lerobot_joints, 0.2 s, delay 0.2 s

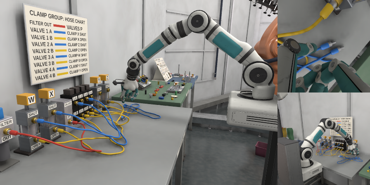R joints 2 43 83 -18 36 107, 760 -72 66, 31 -20 -93, -14 -98 16, 55, tips 0 -34 146, -20 6 93, 23 31 147, -20 27 146, 12 4 124. Torso joints 670. Base. Camera 160 1069 393, 40 -89 -22, -91 -41 1
{"j1.pos": 2.1, "j2.pos": 43.2, "j3.pos": 83.0, "j4.pos": -18.4, "j5.pos": 36.0, "j6.pos": 107.4, "grip.pos": 35, "thumb_x.pos": 0.0, "thumb_y.pos": -34.4, "thumb_z.pos": 146.5, "index_x.pos": -20.0, "index_y.pos": 6.3, "index_z.pos": 93.2, "middle_x.pos": 22.6, "middle_y.pos": 31.0, "middle_z.pos": 146.9, "ring_x.pos": -20.0, "ring_y.pos": 27.5, "ring_z.pos": 146.4, "little_x.pos": 12.5, "little_y.pos": 3.9, "little_z.pos": 123.7, "t1.pos": 670.4, "forward.pos": 0.0, "left.pos": 0.0, "turn_left.pos": 0.0}

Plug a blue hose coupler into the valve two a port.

{"j1.pos": 2.3, "j2.pos": 45.6, "j3.pos": 81.5, "j4.pos": -18.8, "j5.pos": 34.6, "j6.pos": 107.7, "grip.pos": 35, "thumb_x.pos": 0.0, "thumb_y.pos": -35.0, "thumb_z.pos": 146.5, "index_x.pos": -20.0, "index_y.pos": 6.2, "index_z.pos": 93.4, "middle_x.pos": 22.5, "middle_y.pos": 30.9, "middle_z.pos": 147.0, "ring_x.pos": -20.0, "ring_y.pos": 27.1, "ring_z.pos": 146.6, "little_x.pos": 13.0, "little_y.pos": 4.6, "little_z.pos": 122.2, "t1.pos": 670.4, "forward.pos": 0.1, "left.pos": 0.2, "turn_left.pos": 0.0}
